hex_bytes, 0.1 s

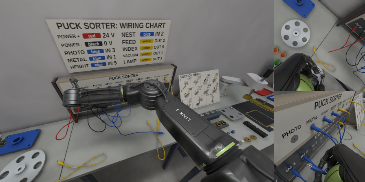R -223 408 423, -33 87 38, 82 6 57, 0, tips 19 35 106, 19 55 108, 7 45 62, -10 43 56, -22 42 51. L -378 284 137, 85 49 21, 53 -82 -23, 14, tips 17 -26 106, 17 -68 108, 7 -44 74, -10 -40 66, -21 -39 59. Base. Head -17 36. Camera 610, 0 59 81, 100 0 0

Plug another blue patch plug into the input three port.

85085C8877C683C912FFF800800800800800800800800800800800800800800800800800800800800800DA4800800800800800800800800800800800800800800800800800800800800
